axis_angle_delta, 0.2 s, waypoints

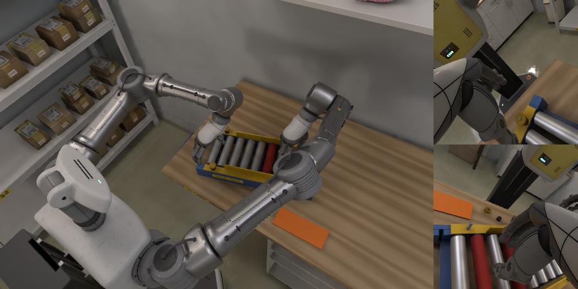R 666 -265 157, -1 0 -100, -94 34 1, 36, tips 14 24 134, 25 77 135, 7 76 135, -11 43 71. L 498 -1 177, 0 0 -100, 96 -28 0, 104, tips 9 10 133, 25 -112 135, 6 -113 135, -11 -113 131. Base. Camera 59 -505 1103, 41 43 -80, 59 -80 -12

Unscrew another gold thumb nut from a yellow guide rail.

right position: 0.0 0.0 0.0; gripper: 3.6; thumb: 0.0 -0.1 0.0; index: 0.0 0.0 0.0; middle: 0.0 -0.1 0.0; ring: 0.0 0.0 -0.1
left position: -0.2 -0.2 -0.5; rotation: -0.01 -0.02 -1.00 9.5
